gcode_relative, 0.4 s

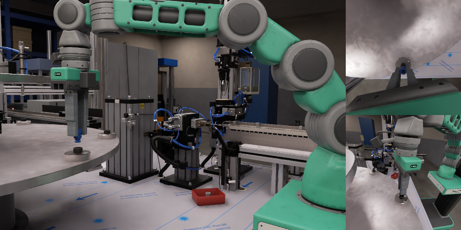R 567 313 1069, 0 0 -100, 21 -98 0, 19. Camera -23 734 1169, 59 -80 -9, -81 -59 1

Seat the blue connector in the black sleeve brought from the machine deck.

G91 G1 X0.1 Y0.1 Z-10.4 A0.0 B0.0 C0.0 S0.0
